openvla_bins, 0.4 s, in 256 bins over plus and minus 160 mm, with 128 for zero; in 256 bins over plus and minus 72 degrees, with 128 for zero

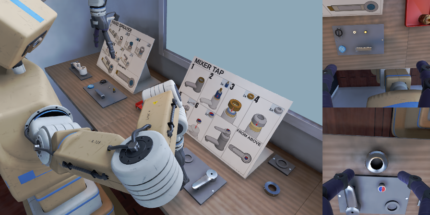R 29 216 704, -1 79 62, -64 -48 60, 71, tips 0 -44 146, 0 43 146. L -248 -252 982, -1 79 62, 64 48 -61, 126, tips 0 75 146, 0 -74 147. Base. Camera 677, 0 -79 -62

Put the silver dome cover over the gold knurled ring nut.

128 131 130 128 128 128 143 128 128 128 128 128 128 128 128 128 128 128 128 255 128 128 128 128 128 128 128 128 128
